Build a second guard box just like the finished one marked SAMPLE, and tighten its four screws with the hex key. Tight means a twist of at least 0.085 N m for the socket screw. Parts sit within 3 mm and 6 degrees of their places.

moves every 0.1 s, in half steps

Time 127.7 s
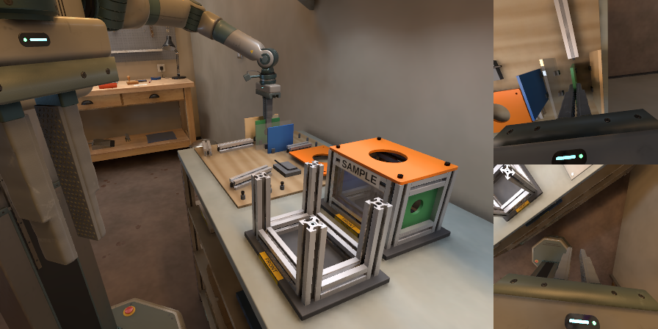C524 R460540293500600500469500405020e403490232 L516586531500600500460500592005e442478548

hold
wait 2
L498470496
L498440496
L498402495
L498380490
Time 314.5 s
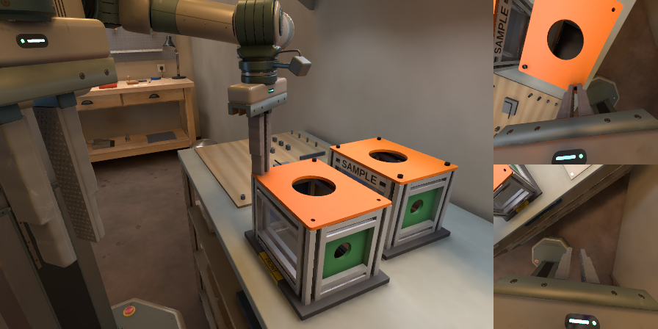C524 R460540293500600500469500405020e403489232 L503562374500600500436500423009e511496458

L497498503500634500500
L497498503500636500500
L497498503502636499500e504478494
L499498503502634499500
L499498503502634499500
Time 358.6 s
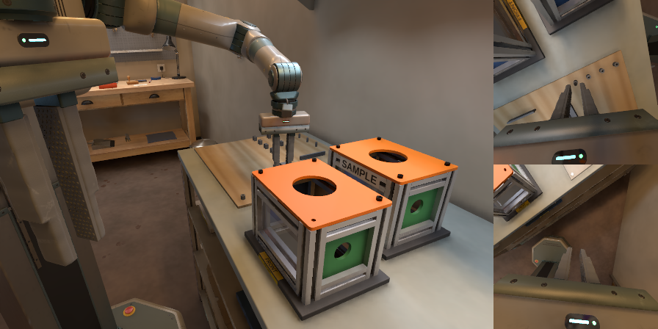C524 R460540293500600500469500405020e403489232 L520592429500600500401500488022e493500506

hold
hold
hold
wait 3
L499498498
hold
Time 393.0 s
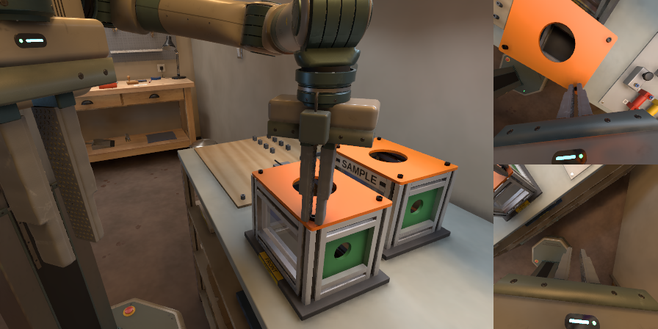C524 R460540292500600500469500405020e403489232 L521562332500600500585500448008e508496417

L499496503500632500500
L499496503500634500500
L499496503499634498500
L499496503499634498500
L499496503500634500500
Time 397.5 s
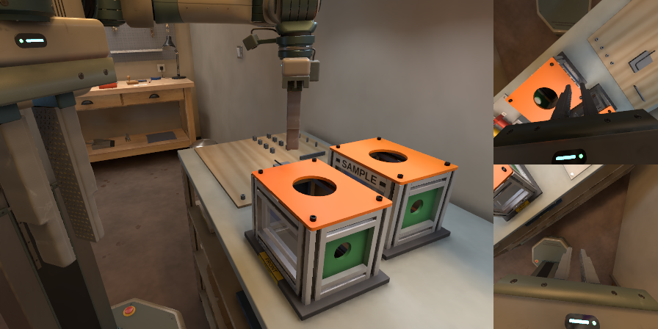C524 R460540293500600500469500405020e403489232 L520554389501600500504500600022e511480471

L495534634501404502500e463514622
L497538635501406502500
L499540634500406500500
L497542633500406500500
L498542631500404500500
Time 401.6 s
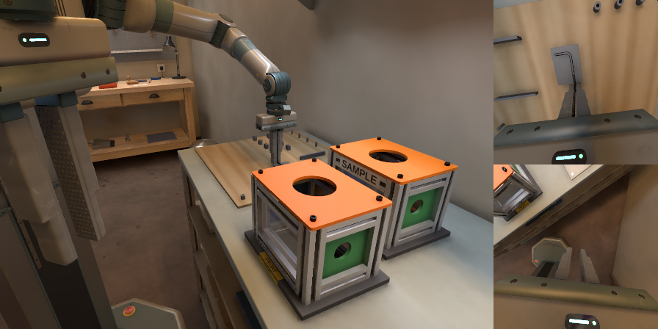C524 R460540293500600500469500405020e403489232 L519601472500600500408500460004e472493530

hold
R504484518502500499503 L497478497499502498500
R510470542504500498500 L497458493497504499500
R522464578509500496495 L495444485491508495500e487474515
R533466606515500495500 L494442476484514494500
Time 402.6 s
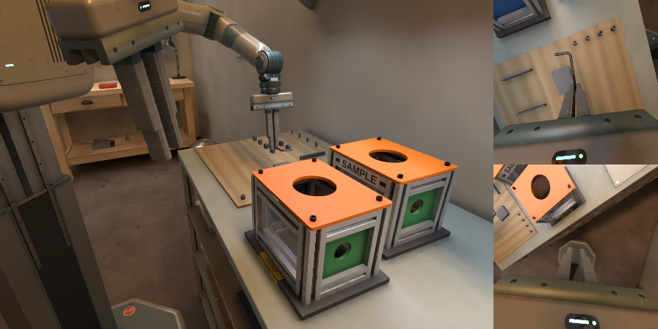C524 R471533328506598521469522407018e427493244 L517584462505598480402500479004e464486537

R541496639528500489500e570532558 L482452451472526495500
R540498638528500489500 L482454451471526498500
R542498637528500489500 L482454451471526498500
R544498636528500489500 L481454447471526500500
R543500634531500490500 L478454446471526500500
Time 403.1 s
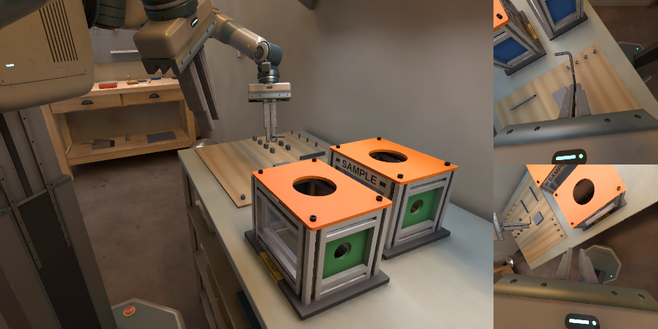C524 R482532363513590542472544415018e443500259 L513573450500590457400500501004e460484540

R543502634531500490500 L478456446472524502500
R540502633530500489500 L476458447473524503500
R539500634528500489500 L476456447471526504500
R538500632528500489500 L474456448471526504500
R539504630526502490500 L472460449474526505500
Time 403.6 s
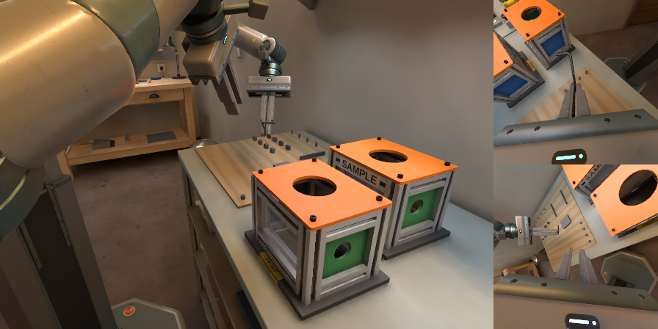C524 R491533390518579558475561425018e453512276 L509565440489580442402500518004e461485539

R538510623524502489500 L472462449476522504500
R531516602516500493500 L473464451480518505500
R524520577511500495500 L477468453485514505500
R513514543 L483478466
hold
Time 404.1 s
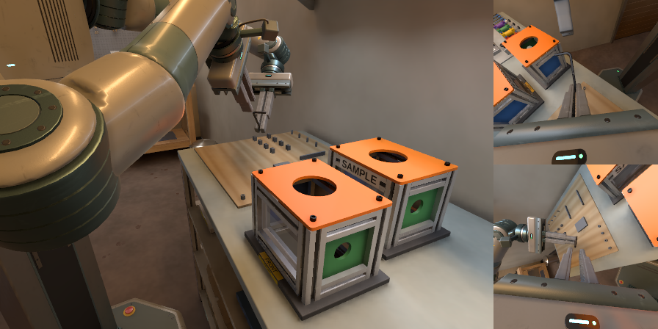C524 R498536411521571567478570433018e458520291 L504558430478571433405500531004e464486537

R499500503 L495494494
hold
hold
R501510508
R506520519499502498500
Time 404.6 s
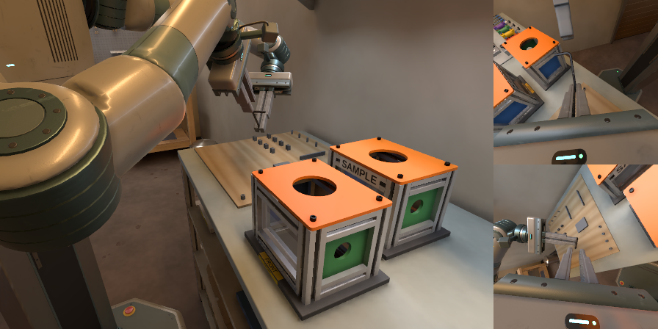C524 R498537413522571567478571433018e458521292 L504558430478571433405500531004e465486537

R511530528
R510534533
R509534535502500499500
R509534533
R508528527
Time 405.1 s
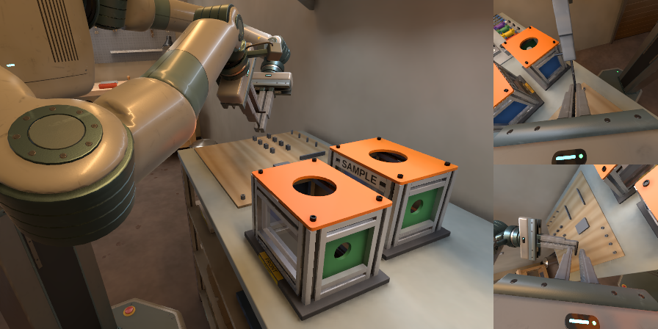C524 R501544419522571567478571433018e458525299 L504558430478571433405500531004e465486537

R505522522
hold
hold
hold
R497498499500500500482
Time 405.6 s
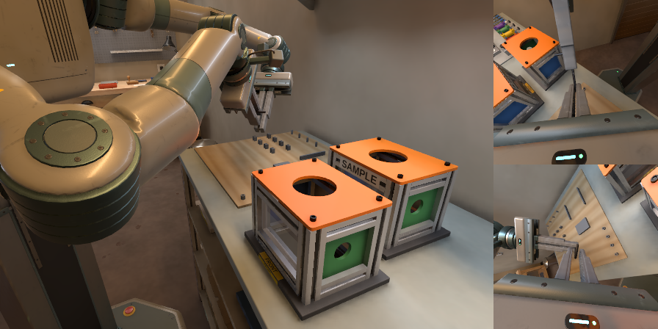C524 R502547422522570567478571433018e458526301 L504558430478571433405500531004e465486537

hold
hold
hold
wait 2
L497498499500500500516
hold
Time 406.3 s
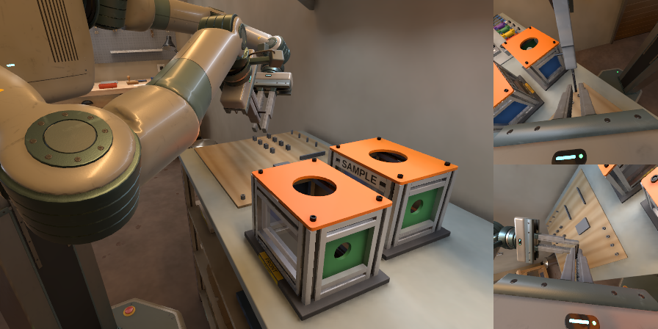C524 R502547422522570567478571433004e458526301 L504558430478571433405500531020e465487537

hold
hold
L499490507
L505474520
R495490494497496499500 L511456539
R494474483492488501500 L517442552
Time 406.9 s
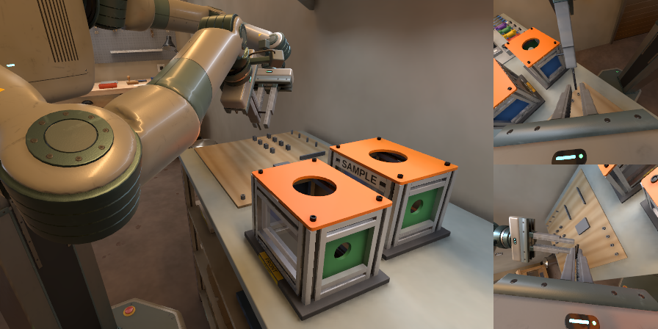C524 R502547422522571567478571433004e459526301 L505554433478571433405500531020e463485538

R493466466482472504500 L521434561
R492470444469452505500 L523430564
R493478426460438505500 L520432559
R493484416457430502500 L514440551
R495488410455428498500 L507456534
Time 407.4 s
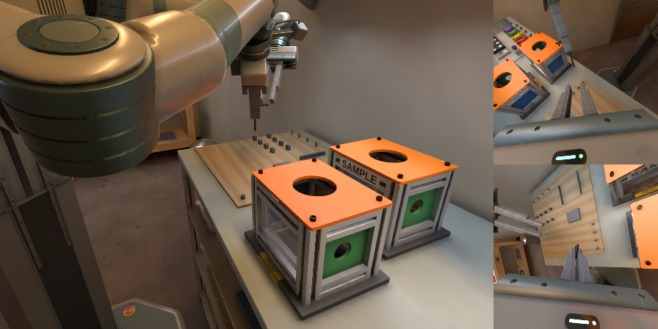C524 R501542410499585553504553415004e466507300 L510540447478571433405500531020e456480542

R497494405455428492500 L501476517
R500498403454428486500
R505500404454428481500 L497496499
R507502405457428478500
R509504408462428473500
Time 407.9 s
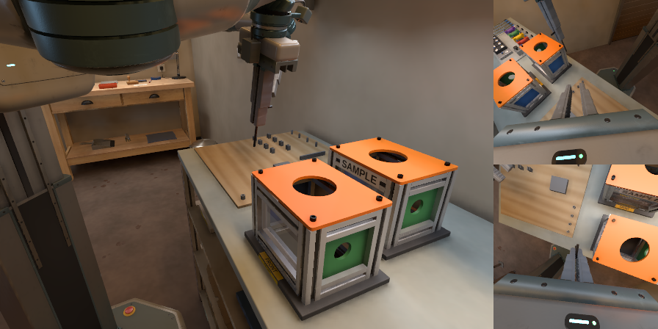C524 R502542392488597521551524417004e471490303 L511537449478571433405500531020e455480542

R508506415469438475500
R506508427478454479500
R505508447488474488500e494498481
R502504471495488494500
hold
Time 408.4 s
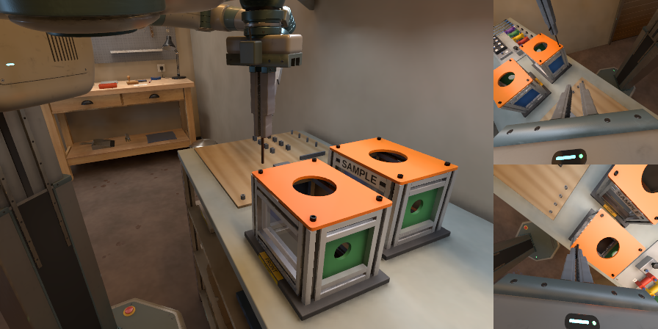C524 R504544375500600500580500440004e470485298 L510537449478571433405500531020e455479542

hold
hold
hold
hold
hold
L497496497
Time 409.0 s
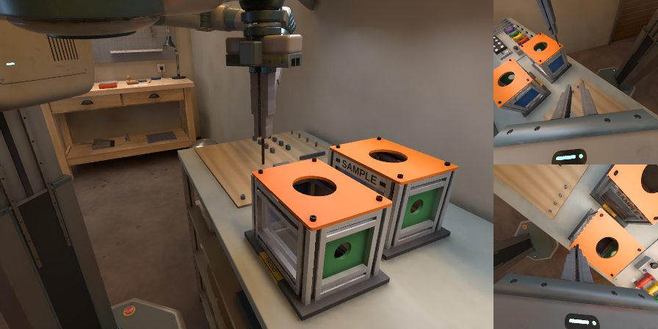C524 R504544375500600500580500441004e470485298 L510537449478571433405500531020e455479542

hold
hold
R492504493 L497498497
R488508488
R489508490
hold
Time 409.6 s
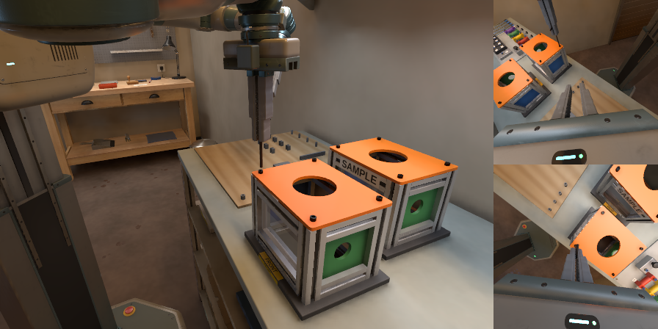C524 R503545374500600500580500440004e469486296 L510537449478571433405500531020e456479542

R497500497
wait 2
R497498497
R495500498
R495502498
R497504497
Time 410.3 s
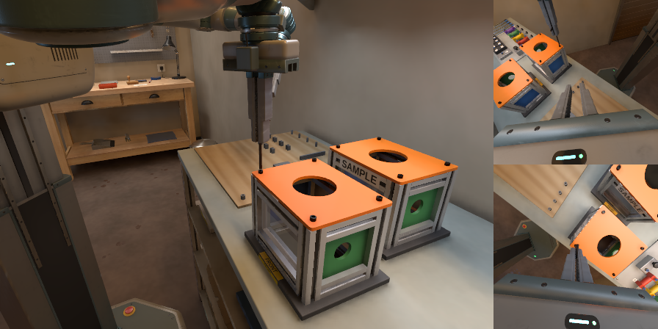C524 R503546374500600500580500440004e469487296 L510537449478571433405500531020e456479542

R497504499500518500500
R499506498500548500500
R497506499500576500500
R498504496500588500500
R498504496500592500500
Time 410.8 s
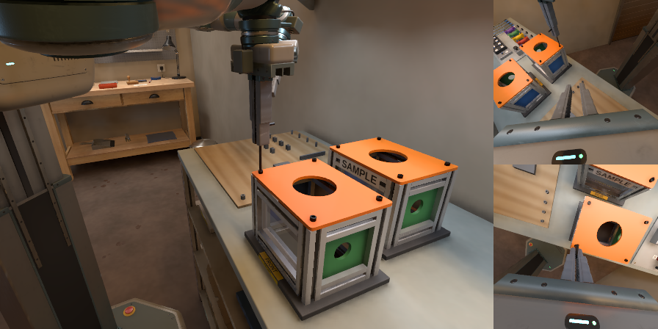C524 R503547374500600500552500415004e469488296 L510537449478571433405500531020e456479542

R498504496500594500500
R498504496500594500500
R498504496500594500500
R498502496500594500500
R496502495499594498500
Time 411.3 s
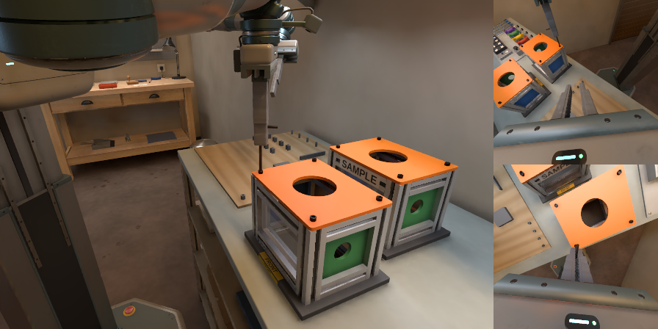C524 R503547374499600500483500401004e469490296 L510537449478571433405500531020e456479542

R496502495499594498500
R496502495499594498500
R496504495500596500500
R496504495500596500500
R496502495500594500500
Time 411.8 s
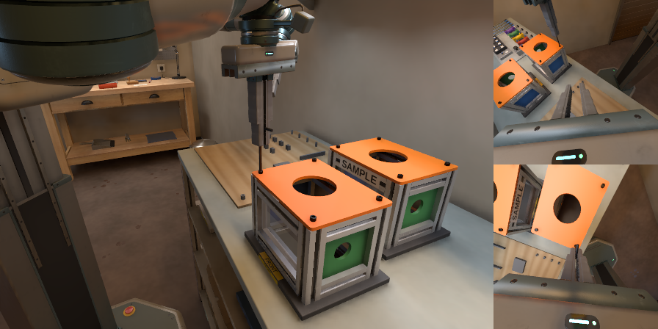C524 R503547373500600500417500444004e468492296 L510537449478571433405500531020e456479542

R496502495500594500500
R496502495500594500500
R497502497498594501500
R497504497498594501500
R497504497498594501500
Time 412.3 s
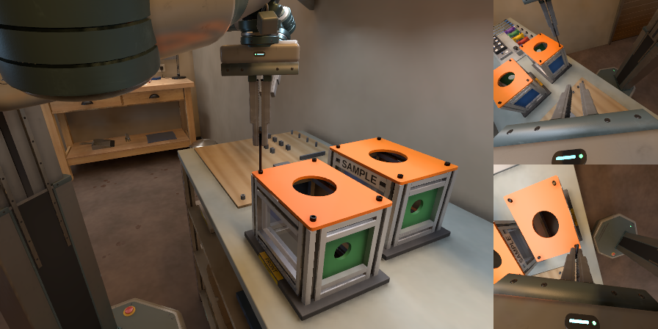C524 R503547373500600500401500513004e468495297 L510537449478571433405500531020e456479542

R495502498499594498500
R495502498499594498500
R493502499499594498500
R495504498500594500500
R495502498500594500500
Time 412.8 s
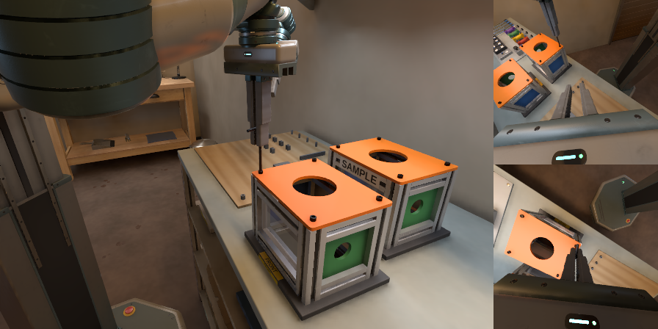C524 R502547373500600500434500575004e468497297 L510537449478571433405500531020e456479542

R495502498500594500500
R495504498500594500500
R496504500500594500500
R496502502498596501500
R496502502498596501500
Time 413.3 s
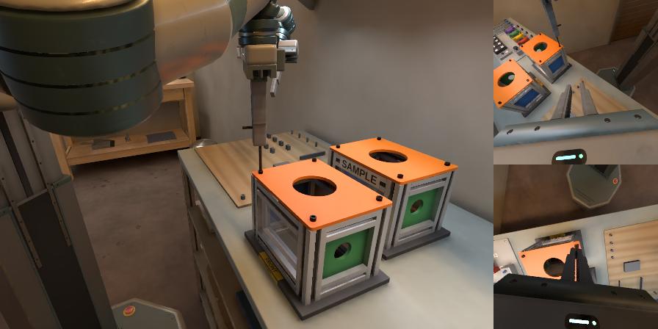C524 R502547374501600500494500600004e467501299 L510537449478571433405500531020e456479542

R496502500500594500500
R497500499500594500500
R497500499502594499500
R497502499500594500500
R497502499500594500500
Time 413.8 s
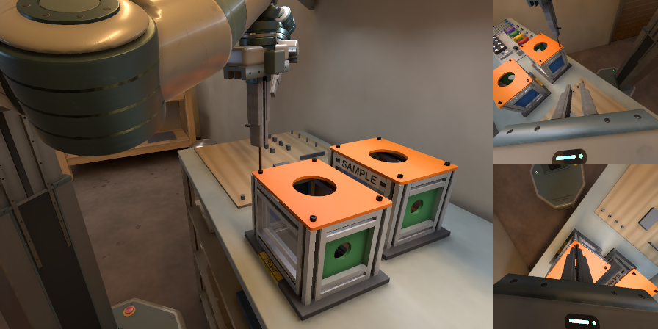C524 R502547374500600500567500574004e467505300 L510537449478571433405500531020e456479542

R497502499500594500500
R497498499500496500500
hold
hold
hold
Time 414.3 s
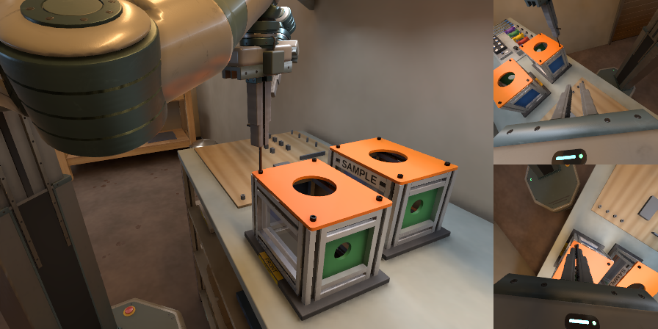C524 R502548374500600500571500570004e467505301 L510537449478571433405500531020e456479542

hold
R497490499500510500500e504486498
R498484501500518500500e507470497
R498478501500518500500e509460496
R498476496502508499500e508454490
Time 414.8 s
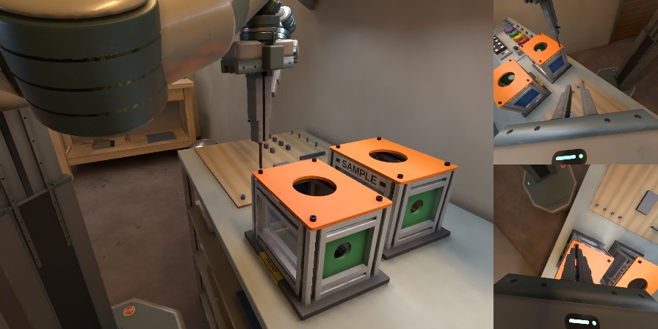C524 R502545374500600500577500564004e468501300 L510537449478571433405500531020e456479542

R501476487500488500500e504450480
R505476478500466500500e503436472
R510480469500436500500e501410464
R514486463502408499500e496416462
R514488458502388499500e492422462
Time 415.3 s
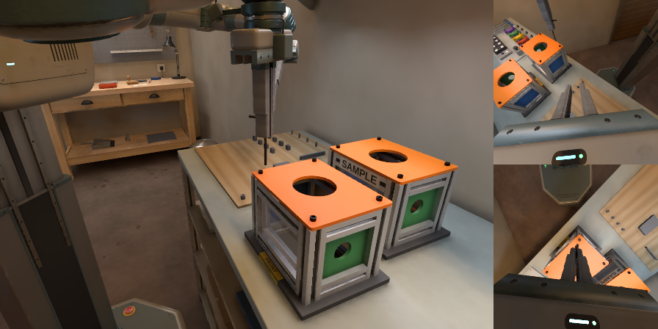C524 R505541369500600500543500590004e468486293 L510537449478571433405500531020e456479542

R513492461502378499500e490448467
R513494461500374500500
R513492461500372500500
R515492460500372500500
R514496463500372500500
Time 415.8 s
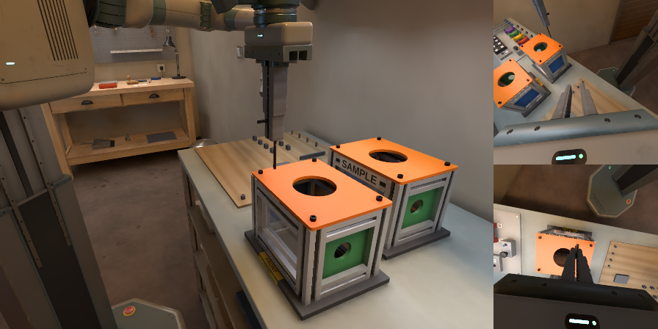C524 R509540360500600500450500587004e466478287 L510537449478571433405500531020e456479542

R513498461500374500500
R513500461499374498500
R513498461499376498500
R513498461500376500500
R513498461500376500500
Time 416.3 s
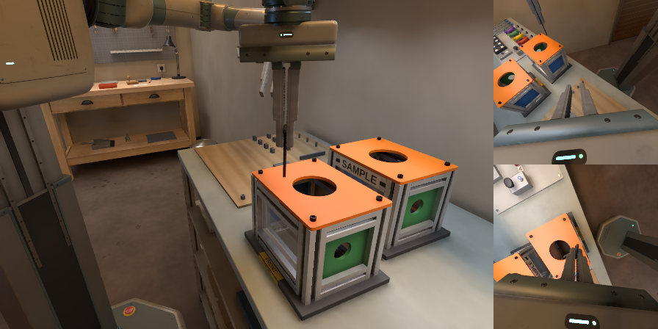C524 R512540352500600500400500509004e463478282 L510537449478571433405500531020e456479542

R513500461500374500500
R513500461499374498500
R513500461499374498500
R514500463497376499500
R514502463498378501500
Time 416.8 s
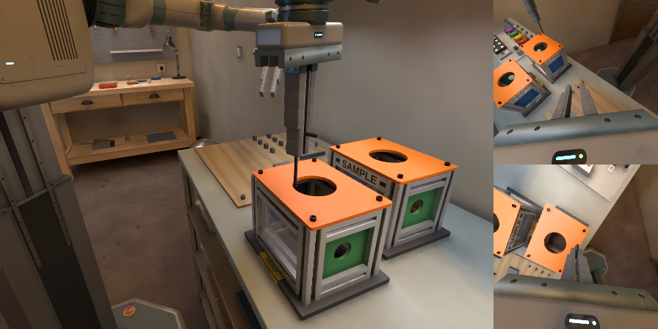C524 R516541344500600500436500423004e461477278 L510537449478571433405500531020e456479542

R515502465498378501500
R514504463500378500500
R512506464499378498500
R510508465499382498500
R511512466499398498500
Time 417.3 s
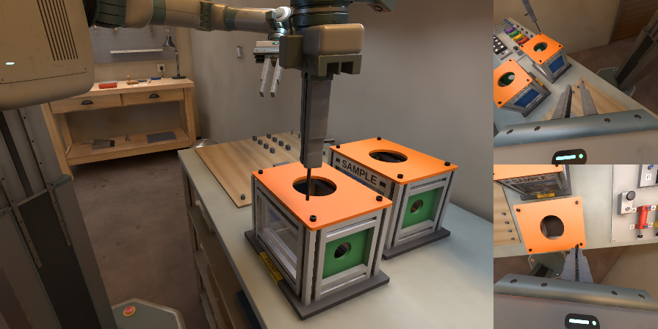C524 R519542336500600500522500403004e459478275 L510537449478571433405500531020e455479542

R512518468500424500500
R508518474500452500500
R504510485500476500500
hold
hold
